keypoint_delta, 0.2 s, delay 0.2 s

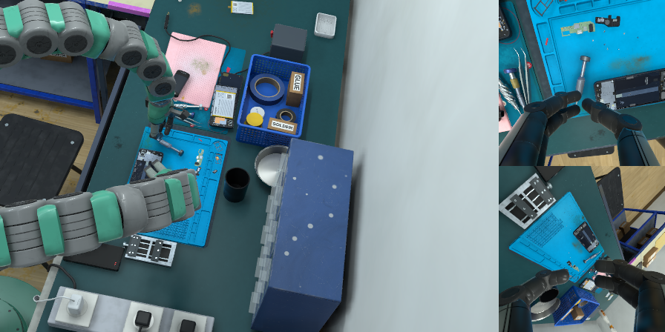R -41 1308 753, -17 83 53, -66 -50 57, 31, tips 0 -25 130, 12 24 131, -12 24 131. L -68 1460 1015, 4 100 -3, -38 -1 -92, 1, tips 0 9 143, 12 -9 144, -12 -10 145. Camera 1531, 11 84 53, 99 -13 0

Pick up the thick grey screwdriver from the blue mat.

R501520511494489520492483513t500500500i500500500m500500500 L495493494511499494509499485t500499503i500501502m500502502
